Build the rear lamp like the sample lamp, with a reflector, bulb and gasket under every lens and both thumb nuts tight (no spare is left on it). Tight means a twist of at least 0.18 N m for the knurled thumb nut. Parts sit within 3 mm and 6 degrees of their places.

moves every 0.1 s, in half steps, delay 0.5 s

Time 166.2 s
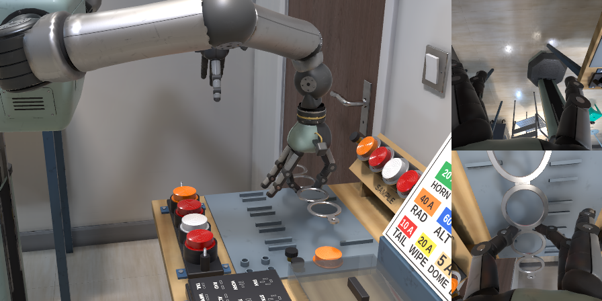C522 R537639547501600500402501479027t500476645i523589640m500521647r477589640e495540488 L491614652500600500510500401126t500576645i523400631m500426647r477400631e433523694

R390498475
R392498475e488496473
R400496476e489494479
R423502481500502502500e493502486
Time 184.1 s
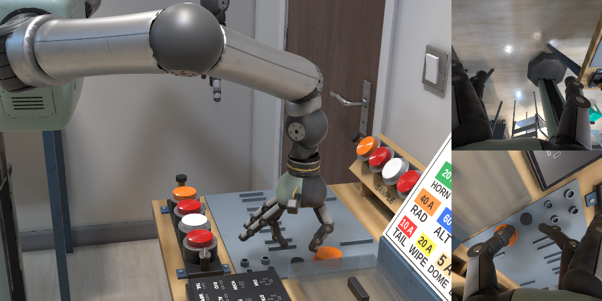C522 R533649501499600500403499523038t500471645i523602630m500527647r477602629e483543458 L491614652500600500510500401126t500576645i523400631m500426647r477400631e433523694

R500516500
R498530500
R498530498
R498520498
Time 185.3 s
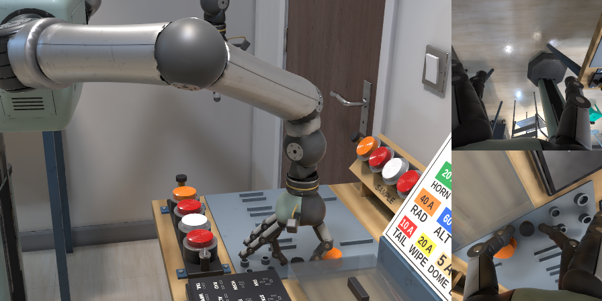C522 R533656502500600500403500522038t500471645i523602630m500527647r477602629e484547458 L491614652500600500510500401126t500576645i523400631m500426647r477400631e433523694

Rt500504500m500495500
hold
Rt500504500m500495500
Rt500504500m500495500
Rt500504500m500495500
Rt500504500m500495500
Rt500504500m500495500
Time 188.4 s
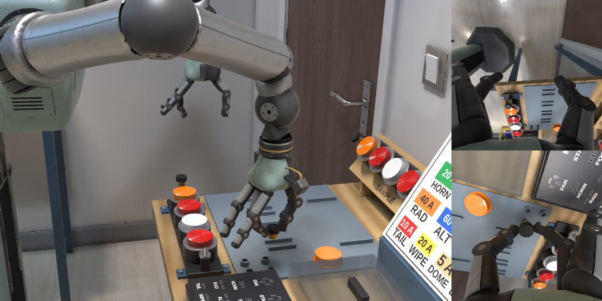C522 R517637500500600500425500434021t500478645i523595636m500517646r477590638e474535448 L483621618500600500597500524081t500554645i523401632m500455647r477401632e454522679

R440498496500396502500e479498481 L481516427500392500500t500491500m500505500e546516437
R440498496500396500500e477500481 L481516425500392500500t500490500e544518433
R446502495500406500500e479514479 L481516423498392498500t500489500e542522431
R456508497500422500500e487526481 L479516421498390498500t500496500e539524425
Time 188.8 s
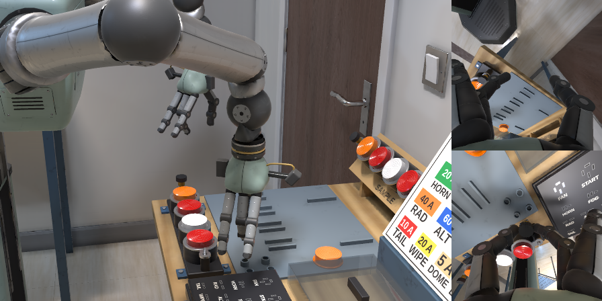C522 R505638499500600500492500400021t500478645i523595636m500517646r477590638e468535442 L480625602500600501551500586059t500546645i523401632m500469647r477401632e465523667

R470512498500446502500 L482524429500400500500t500492498i500498498m500514496r500498498e536530428
R486512501500466502500 L484540441500418500500t500498500i500496497m500501500r500496497e532542436
R494510502500480500500 L488548461498440500500t500495500e525544454
R498506504500490500500 L493546484498462498500
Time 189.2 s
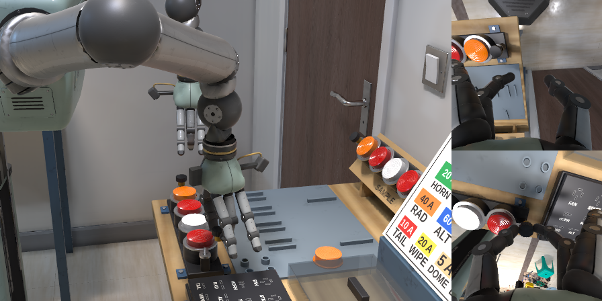C522 R492638498500600500563500422021t500478645i523595636m500517646r477590638e462536438 L476629585500600500473500596045t500536645i523401632m500473647r477401632e475527652

R498502504500496500500 L496534500498480498500
L496522502
L496512502m500499500
L498506502
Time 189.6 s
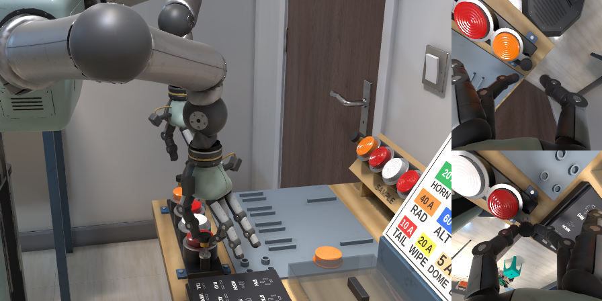C522 R489641497499600500583501445021t500478645i523595636m500517646r477590638e462539436 L473637572499600501422499562035t500531645i523399631m500477646r477399631e482535638

L498502502
hold
hold
hold
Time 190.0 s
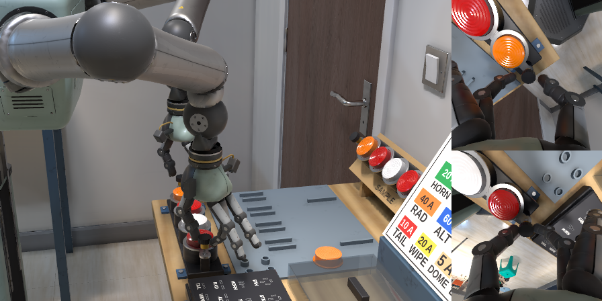C522 R489641497499600500584501446021t500478645i523595636m500517646r477590638e462539436 L473642571500600500417500555036t500528645i523397629m500475647r477397629e483539637

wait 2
R496498502 L496498504
R496498504 L494498506
L496500504
hold
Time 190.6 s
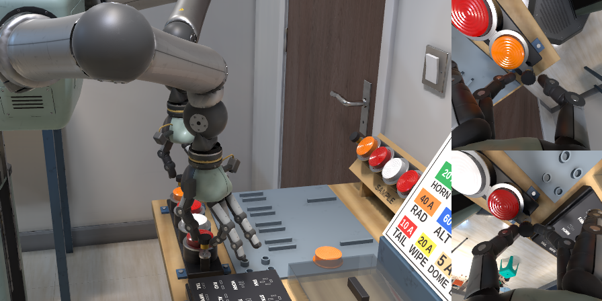C522 R489641497499600501584501446021t500478645i523595636m500517646r477590638e462539436 L473643571500600500417500555036t500528645i523397629m500474647r477397629e483539637

hold
hold
R498500502
R500504502498500498500
R500508502
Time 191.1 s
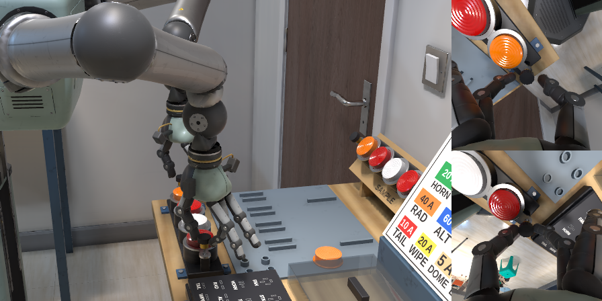C522 R489641498499600501584501446021t500478645i523595636m500517646r477590638e462539436 L473643572500600500417500555036t500528645i523397629m500474647r477397629e483539637

R498510502
R498508502
R498506500
R498504500
Ri500501499m500496499
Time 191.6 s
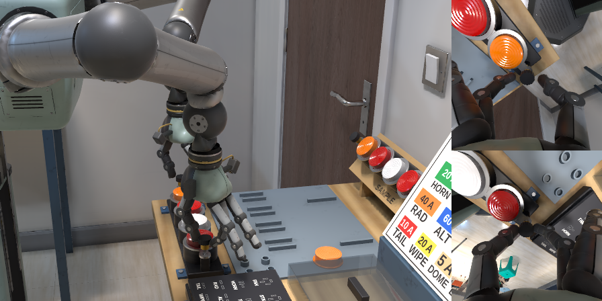C522 R489642498500600500584500446021t500478645i523595636m500517646r477590638e463539437 L473643572500600500417500555036t500528645i523397629m500474647r477397629e483539637

R498500502
R498498502
hold
hold
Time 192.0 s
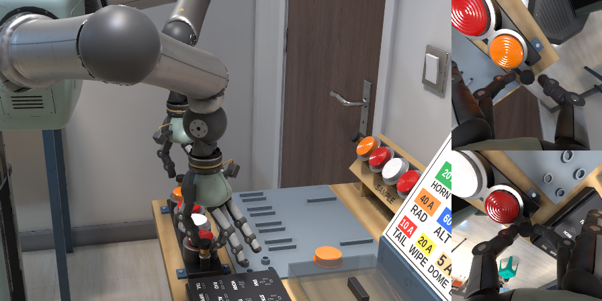C522 R489644498500600500584500446021t500478645i523595636m500517646r477590638e464540437 L473643572500600500417500555036t500528645i523397629m500474647r477397629e483539637

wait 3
R498498502500502500500t500507498i500502498m500491498r500500501 L498498502500504500500t500496500m500504500
R498498502500506500500t500509497i500499500m500488496r500497502 L498498502500506500500t500495500m500506500
R498498502500508500500i500498501r500495503 L498498502500508500500t500495500
R498498502500512500500t500510497i500499501m500488496r500493504 L498500500500512500500t500495500m500506500
R498498502500526500500i500501500r500493504 L498500500500526500500t500495500m500506500
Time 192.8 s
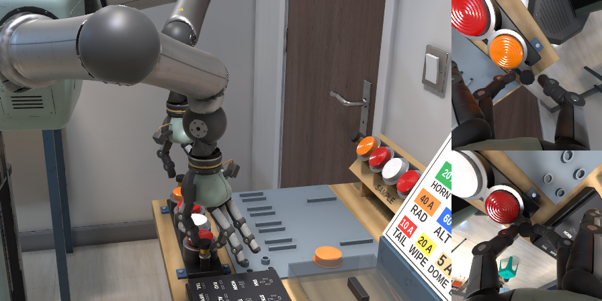C522 R489644498500600500584500446021t500478645i523593637m500517646r477590638e464540437 L473643572500600500417500555036t500528645i523397629m500474647r477397629e483540637

R498498500500548500500t500509497r500494503 L498498500500548500500t500495500m500506500
R498498500500576500500i500501499r500494503 L498498500500576500500t500499500m500502500
R498498500500600500500i500499501r500495502e500504498 L496500500500600500500t500496498i500502501m500506497r500502501e498480492
R498498498500612500500i500497502e500502498 L496500500500612500500t500493497i500505504m500511495r500505504e495476490
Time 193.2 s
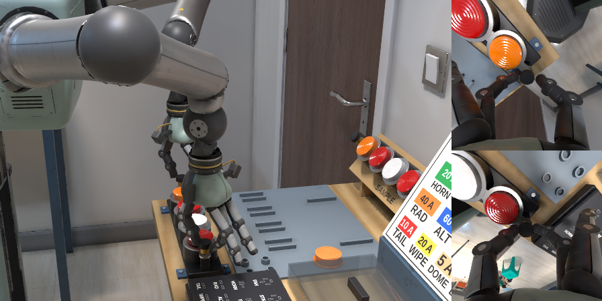C522 R489644498500600500581500441020t500479645i523588641m500517647r477586640e464540437 L473643572500600500421500561025t500523645i523397629m500480647r477397629e483539637

R496498498500614500500e498502498 L498498502500614500500t500489496i500506505m500515494r500506505e496478492
R496498500500614500500i500499500m500489496e500504498 L498498502500614500500t500490497i500506505m500513495r500506505e496480494
R496498500498614500500e500506500 L498498502498614500500i500506505r500506505e496480492
R496498500498612500500t500509497i500499500e500506500 L498498502498612500500i500506505r500506505e496480492
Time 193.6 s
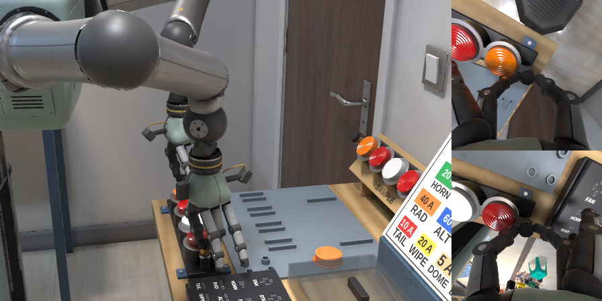C522 R489644497500600500540500408017t500480644i523589640m500515646r477580644e463541436 L473643572500600500463500593021t500522645i523398629m500483647r477398629e483537636

R494498500500614500500i500496502e500506498 L498498502500614500500i500507504r500507504e495480490
R494498500500614500500i500495503e500504498 L498498502500614500500i500507504r500507504e495480488
R496498500500614500500e500504500 L498498500500614500500i500506504r500506504e493480490
R496498500498612500500i500496502e502504502 L498498502500612498500i500507504r500507504e493480490
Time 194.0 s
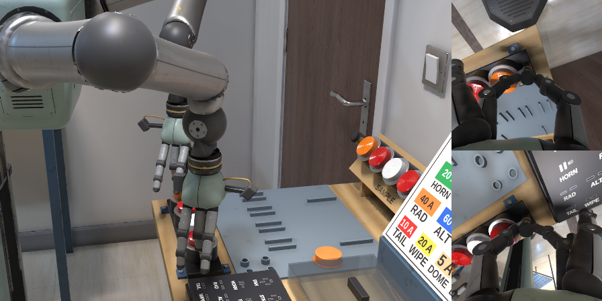C522 R489644497500600500457500410019t500479645i523586641m500516647r477578645e463542436 L473643572500600500546500589019t500521645i523404635m500484646r477405635e482532634

R496498502498614500500e502504502 L498498502498614500500e493480490
R496498502500614500500e504502504 L498498500500616500500
R496498502500612500500e502502500 L496498500500612500500i500504502r500504502
R496498502500614500500e502504502 L496498500500614500500i500504502r500504502
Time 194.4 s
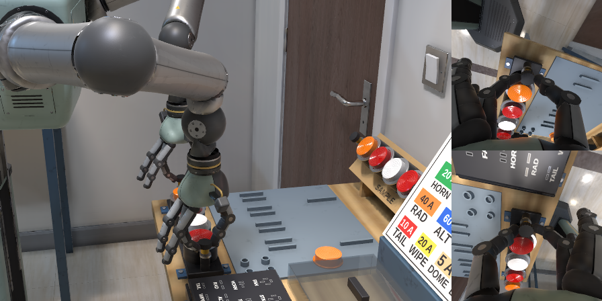C522 R488644497500600501404500473020t500479645i523583643m500516647r477578645e462543435 L473643572499600500597500524019t500520645i523412640m500483646r477412640e481528631

R496498502500612500500e502504502 L496496502500612500500
R498498502500612500500e502504502 L498496502498614500500
R498498502500614500500i500499500m500487495e504504502 L498498500498616500500
R498498502500614500500e504504504 L498496500500614500500
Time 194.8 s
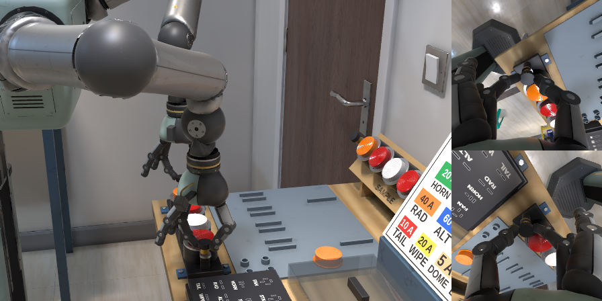C522 R488644498500600500417500555020t500479645i523580645m500516647r477578645e463544435 L473643572500600501582500442019t500520645i523418643m500483646r477418643e479523628

R498498502500614500500 L498498500500614500500
R498496502500612500500 L498498502500614500500
R500498502498612500500 L496498502500614500500
R500498502498612500500e504500504 L496496502500612500500e487480485
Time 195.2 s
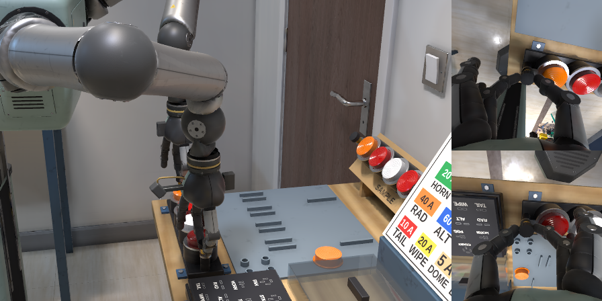C522 R488644498500600500485500599020t500479644i523579645m500517647r477578645e463545435 L473643572500600500511500401019t500520645i523421645m500483646r477421645e477518625

R498498500500612500500e500498502 L498496502498612500500e485478483
R498498500500614500500e500502500 L496496502498614500500
R498498500500606500500e500504500 L496496502500606500500
R498498500500568500500 L498498502500568500500
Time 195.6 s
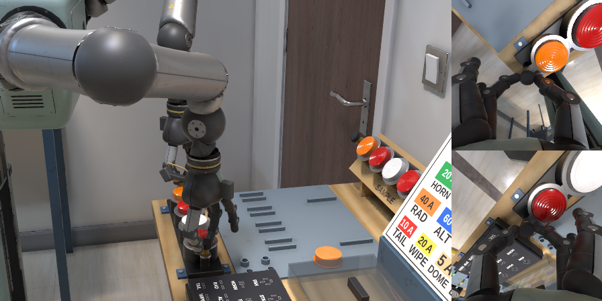C522 R488644498500600500565500576020t500480644i523579645m500517647r477578645e463546435 L473643572500600501432500427019t500520645i523421645m500483646r477421645e475515622

L498496502500524500500
hold
hold
R498496500498496500500t500507498i500499500m500489497 L498496502500496500500t500493498i500501500m500511496r500501500
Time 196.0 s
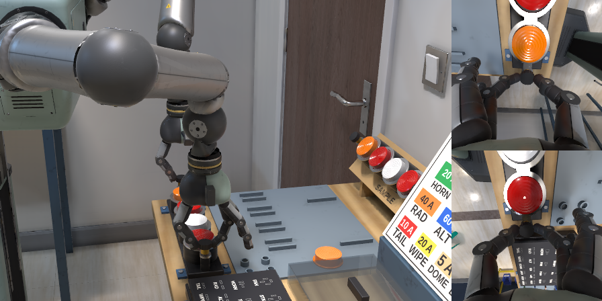C522 R489644498500600500600500504020t500480644i523579645m500517647r477578645e463546435 L473643572500600500400500501019t500520645i523421645m500483647r477421645e472510617

R498496500498490500500t500502499m500496499 L498496502500490500500t500498499m500504499
R498496500500474500500t500499500i500501500m500501500 L498498502500474500500t500501500i500499500m500499500r500499500
R498496500500452500500i500501500 L498498502500452500500i500499500r500499500
R496496500500422500500t500499500m500501500 L498498502500422500500t500501500m500499500
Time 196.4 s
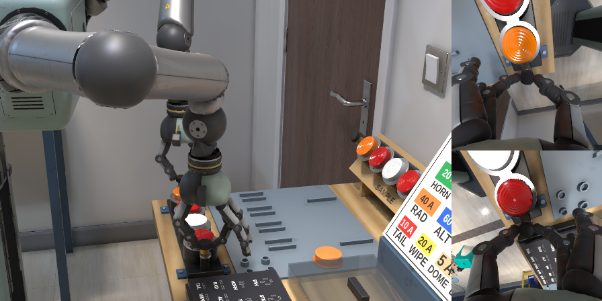C522 R489644498500600500600500493020t500480644i523579645m500517647r477578645e463547435 L473643572500600500401500511019t500520645i523421645m500483647r477421645e472510617

R496498502500398500500t500499500m500501500e502494502 L498498502500398500500m500499500
R498498504500386500500t500497500i500501499m500503500r500502499e504492504 L498500502500386500500t500503500m500497500
R498498504500384500500m500503499e504494504 L496500502500384498500t500504500
R496498502500384500500t500499500i500504498r500504498e502496502 L496498502500384498500
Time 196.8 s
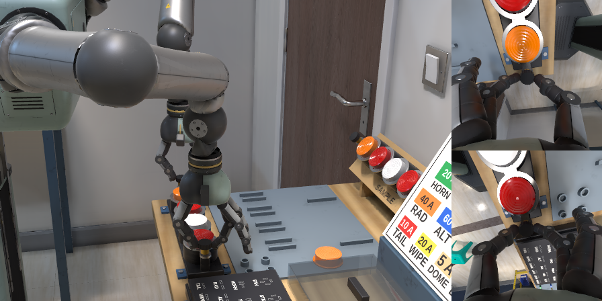C522 R489644497500600500599500513023t500478645i523579645m500519647r477578645e463547435 L473643572500600500400500491023t500522645i523421645m500481647r477421645e473511619

R496498500500386500500i500512494r500511494e500496500 L496498500500386500500t500501500i500491495m500498500r500491495
R496498502500386500500i500514492r500518490e502496502 L496498500500386500500i500486492r500486492
R498498502500384500500t500499500i500513491r500516490e502496502 L496498502500384500500i500483489r500483489
R498496502500384500500i500512491r500511493e502496502 L498500502500384500500i500487491r500487491
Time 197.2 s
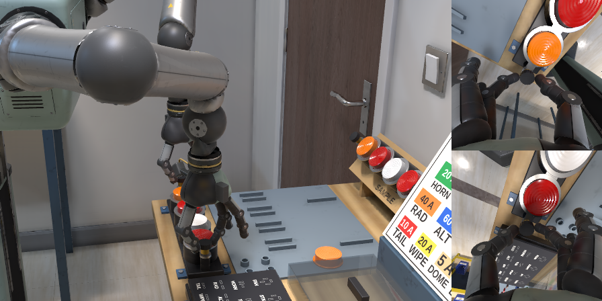C522 R489644498500600500558500581027t500476645i523579644m500521647r477579644e463545435 L473643572500600500439500421027t500524645i523421645m500479647r477421645e475515623

R496498502500384500500i500509493r500507494e502496502 L496500500500384500500i500489492r500490492
R496498502500384500500e502496502 L498500500500384500500i500493494r500493494
R498498500500384500500i500504497e502496502 L496500500500384500500r500495496
R498496500500384498500r500504496e500496500 L496498502500384500500i500498498
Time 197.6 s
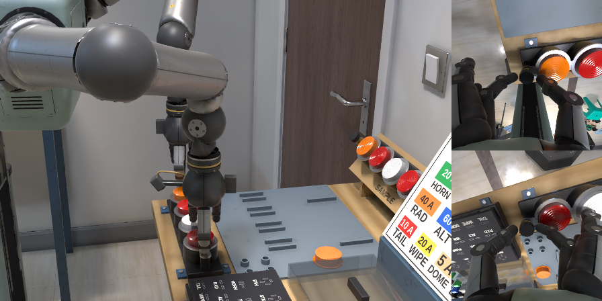C522 R488644498500600500476500597029t500476645i523592637m500523646r477595636e463544436 L473643572500600500520500402030t500525645i523409638m500477647r477409638e478519627

R498496500500384498500r500504496e500494502 L498498502500384500500
R498498502500384500500r500504496e502496502 L498500500500384500500i500499499
R498498502500384500500e502496502 L496500500500386500500
R498498500500384500500e502494502 L498498500500384500500
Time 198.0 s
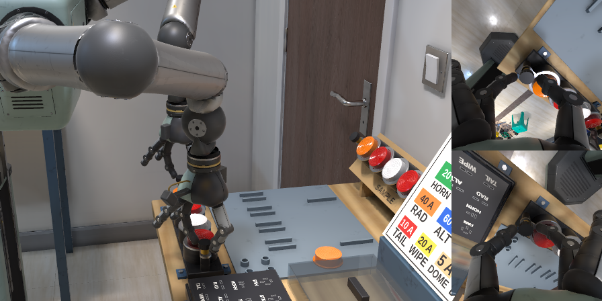C522 R488644498500600500411500545030t500475645i523601630m500523646r477598633e463544436 L473643572500600500588500452030t500525645i523399630m500477647r477399630e480524630

R498498500500386500500e502496502 L498498500500384500500
R498496500500386500500e500496502 L498498502500384500500
R498496500500384500500r500504496e500496502 L498500504502386500500
R498496502500384500500e502496502 L498500502500386500500
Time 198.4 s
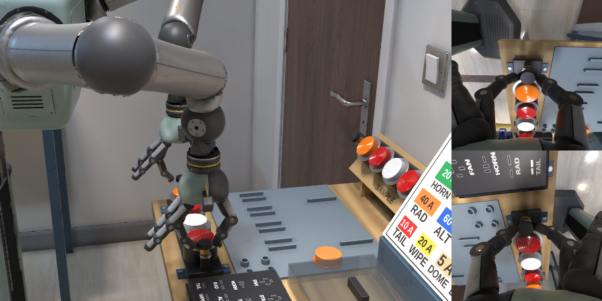C522 R488643498500600500408500460030t500475645i523603629m500523646r477598633e463543436 L473643572500600500593500536030t500525645i523398629m500477647r477397629e481529632

R498498502500386498500e502494504 L498500500500384500500
R498498502500384498500e502494504 L500500502500384500500
R498498502500384500500r500504496e504496504 L498500502500386500500
R498498502500384500500e504496504 L500498502500384500500
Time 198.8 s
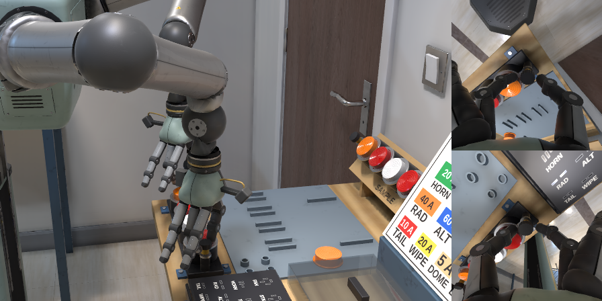C522 R488643497499600500471500404030t500475645i523603629m500523646r477598633e463542436 L473643572500600500532500595030t500525645i523398629m500477647r477397629e482534635

R500498502500394500500e502496504 L498500502500392500500
R498498502500432500500e502498504 L498500502500432498500
R498498502500474500500 L496498502500476498500
Rr500504496 L498498502500496500500
